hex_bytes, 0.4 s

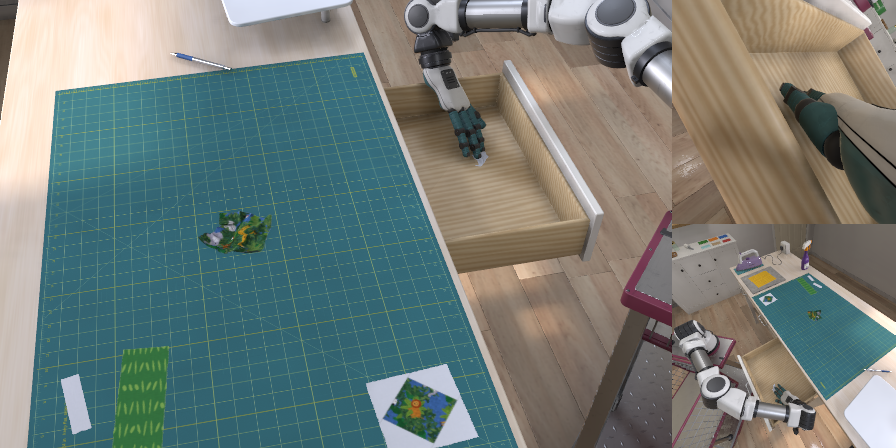R 198 1057 1306, -21 97 -10, 59 4 -81, 28, tips 56 104 74, 28 141 99, 6 154 102, -18 145 98. Camera 1832, -1 71 70, 100 2 0

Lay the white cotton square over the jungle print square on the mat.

57BD6C7FE800800800CAD8008008008008008007F27EF7FF800800800
